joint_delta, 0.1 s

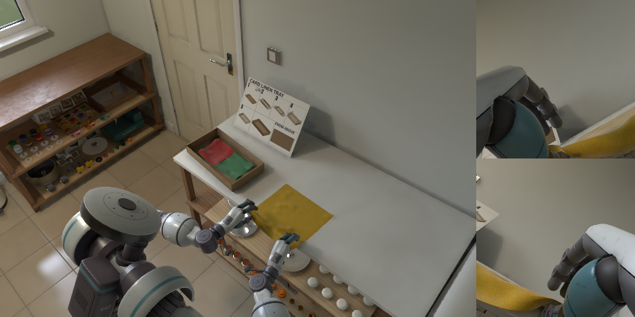R joints 61 65 -60 127 -53 -54 107, 711 -231 821, 87 10 -48, 48 5 88, 21, tips 21 37 153, 30 79 154, 6 79 154. L joints 70 34 -71 126 -49 -76 80, 699 0 832, 86 -3 -50, -50 1 -87, 35, tips 21 -30 153, 30 -86 155, 6 -85 154. Torso joints 308. Base. Camera -57 -802 2293, 47 53 -71, 71 -70 -6

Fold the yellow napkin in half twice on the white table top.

R505503500505526503485499t500501500i500500500m500499500 L502501503500515500494496t500498500i500503500m500501500 B500500500
